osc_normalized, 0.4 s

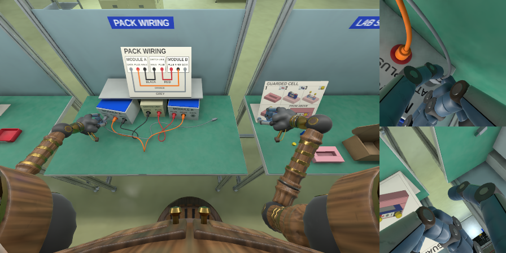R 620 -441 204, 65 30 -70, 63 30 72, 0, tips 0 35 114, 25 0 179, -1 -8 139, -25 0 179. L 693 619 59, 70 -14 -70, -68 14 -72, 0, tips 0 -35 115, 12 0 180, -1 8 139, -11 0 180. Base. Head 0 56. Camera 105 2 878, 56 0 -83, 0 -100 0

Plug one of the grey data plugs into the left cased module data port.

[0.000, 0.000, 0.000, 0.000, 0.000, 0.000, 1.00, 0.000, 0.000, 0.000, 0.000, 0.000, 0.000, 0.000, 0.000, 0.000, 0.000, 0.000, 0.000, 0.039, 0.008, 0.007, 0.000, 0.000, 0.000, 1.00, 0.000, 0.000, 0.000, 0.000, 0.000, 0.000, 0.000, 0.000, 0.000, 0.000, 0.000, 0.000, 0.000, 0.000, 0.000, 0.000, 0.000]
